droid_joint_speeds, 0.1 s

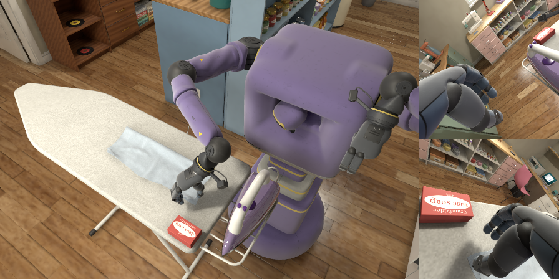R joints 109 21 -107 86 68 -89 111, 613 -153 931, -3 3 -100, 71 -70 -5, 40, tips 17 13 105, 26 68 107, 7 68 107. L joints 121 53 -70 131 88 -102 77, 412 203 1139, 0 0 -100, -100 0 0, 21, tips 17 -22 106, 26 -58 106, 7 -58 106. Torso joints 274. Camera 976 160 1713, -56 -37 -74, -55 83 0

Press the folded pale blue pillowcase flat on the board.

[0.00, 0.00, 0.00, 0.00, 0.00, 0.00, 0.00, 0.52, 0.000, 0.000, 0.000, 0.000, 0.000, 0.000, 0.000, 0.000, 0.000, 0.00, 0.00, 0.00, 0.00, 0.00, 0.00, 0.00, 0.75, 0.000, 0.000, 0.000, 0.000, 0.000, 0.000, 0.000, 0.000, 0.000, 0.000]
